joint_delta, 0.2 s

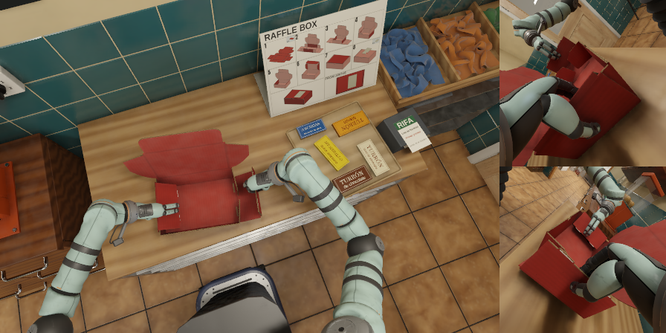R joints 28 40 -12 102 111 -101 -14, 448 -198 100, 3 10 -99, 22 97 11, 0, tips 13 28 103, 17 38 103, 3 40 102. L joints 46 38 -44 81 119 -73 -53, 487 84 42, 11 -23 -97, 15 97 -21, 47, tips 13 -15 104, 18 -75 105, 4 -74 106. Torso joints 309. Base. Camera 256 -112 1010, 28 -10 -95, -33 -94 1

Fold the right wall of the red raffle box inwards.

R514500485504492498521500t504528486i499481488m501494496 L500499499497500499499485t501492499i500507500m500505500 B500500500
